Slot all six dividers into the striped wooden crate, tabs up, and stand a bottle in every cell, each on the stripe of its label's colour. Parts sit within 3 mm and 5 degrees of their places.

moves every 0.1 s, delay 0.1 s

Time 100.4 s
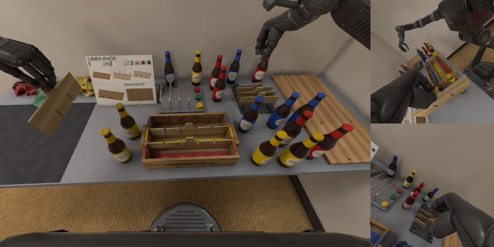C553 R566562371500600505495495600022t515528624i521565626m504565626r488566622l472568609e617539288 L402565330511599499401511503000t513459624i516445625m504444625r488449622l472447610e370553268 E500552

L536500500500501501500t502486495i503511496m500505498
L544500500t502486495i499506498m500506497
L548500501500501501500t503486495i499505498
L549499502500500501500t503487496m501505498e508500515
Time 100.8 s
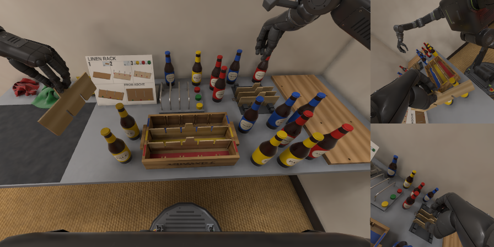C553 R566562371500600505495495600022t515528624i521565626m504565626r488566622l472568609e617539288 L414566331510599499401510504000t513460624i522446625m503444625r488449622l473447610e371554270 E500552

L548499502499500501500t503488496i499506498
L548499501500500501500
L548501501500501501500t503489496
L548500501500501501500
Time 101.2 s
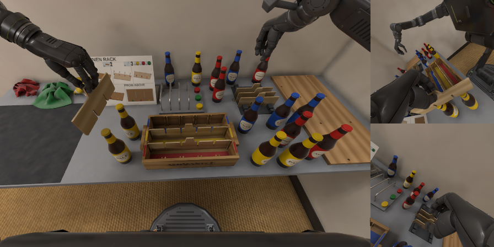C553 R566563372500600505495495600022t515528624i521565626m504565626r488566622l472568609e617540288 L430566332509600498400509504001t513460624i522445625m504443625r488449622l473447610e374555277 E500552

L548500501e517499524
L548500502500500501500
R500498499 L548502502
L548504502500500501500
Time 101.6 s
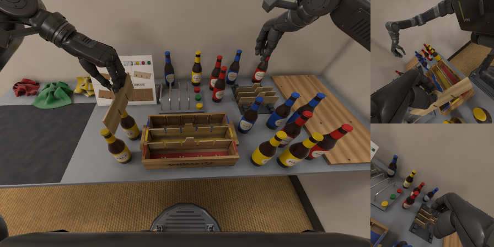C553 R566563371500600505495495600022t515528624i521565626m504565626r488566622l472568609e617540288 L449567333507600497400507505001t514460624i521444625m504444625r488449622l473447610e381555286 E500552

L547508501500501501500
L547510500e523500522
L545512500
L544514500t503489497
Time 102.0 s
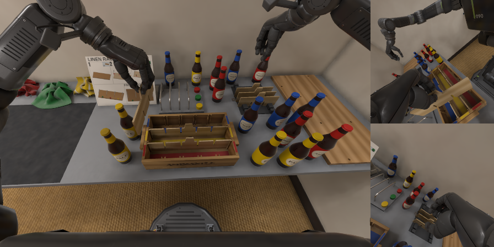C553 R566562371500600505495495600022t515528624i521565626m504565626r488566622l472568609e616539288 L470570334505600497400505506001t514460624i521444625m504444625r488449622l473447610e390555295 E500552

L543517499
L542521499
L541521500
L540522501
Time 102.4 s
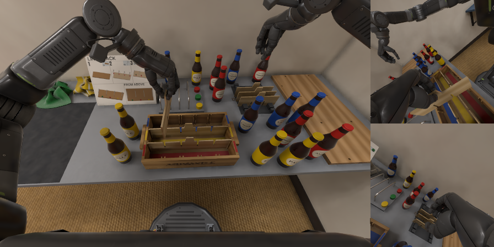C553 R566562371500600505495495600022t515528624i521565626m504565626r488566622l472568609e616539288 L487576334505600497400505506001t514460625i521444626m504444625r488449622l473447610e400557303 E500552

L541522500e528507513
L540522500
L536523499t504489496
L530526499
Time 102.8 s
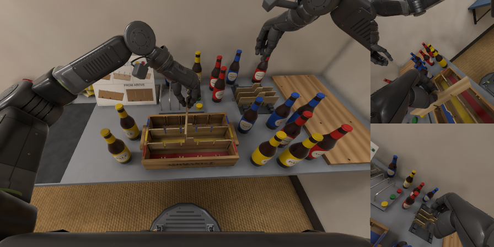C553 R566562371500600505495495600022t515528624i521565626m504565626r488566622l472568609e616539288 L504586335505600497400505506001t514460625i521444626m504444625r488449622l473447610e411561308 E500552

L521525499
L512523499
L504522499
L501521499
